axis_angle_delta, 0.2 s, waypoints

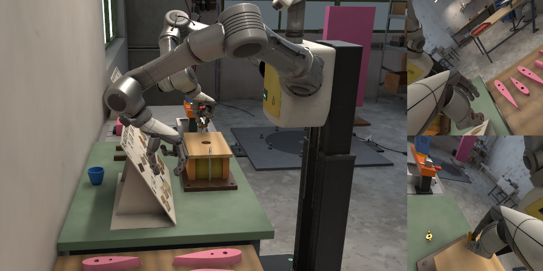R 360 -124 970, 0 0 -100, -85 -52 0, 3, tips 17 39 134, 17 66 136, 7 49 68, -12 46 60. L 526 411 1003, 0 0 -100, 100 3 0, 36, tips 14 -25 134, 25 -77 136, 7 -77 135, -11 -44 71. Base. Camera 564 1466 1448, -12 -94 -31, -99 12 1

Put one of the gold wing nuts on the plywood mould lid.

right position: 0.1 0.1 0.0; rotation: -0.99 0.14 0.00 1.2; gripper: 0.0; thumb: 0.2 1.5 -0.5; index: 0.3 -1.6 -0.6; middle: 0.0 0.0 0.1; ring: 0.0 0.0 0.0
left position: 0.0 0.0 0.0; gripper: 3.7; thumb: 0.0 0.1 0.0; index: 0.0 0.1 0.0; middle: 0.0 0.0 0.0; ring: 0.0 0.0 0.0
base: 0.0 0.0 0.0
